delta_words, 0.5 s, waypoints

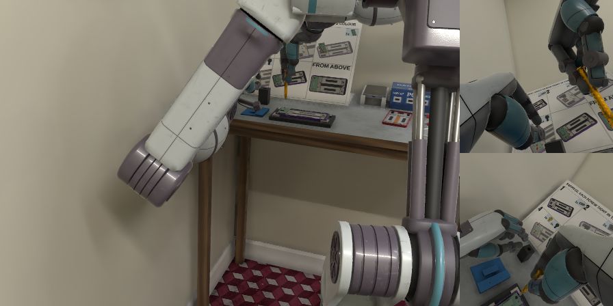R 184 312 1443, -6 100 8, -24 -9 97, 0, tips 22 46 153, 25 67 155, 9 56 78. L 97 347 1527, 44 36 82, 4 91 -42, 0, tips 22 -45 154, 25 -71 155, 9 -55 93. Base. Camera 1254, 1 37 93, 100 -3 0

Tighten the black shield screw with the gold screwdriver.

R right 0 tipnear 1 ccw 36 tipleft 1 open 1t504518493i503482493m500500500 L right 0 open 1t500500500i500500501m500499500 B500500500
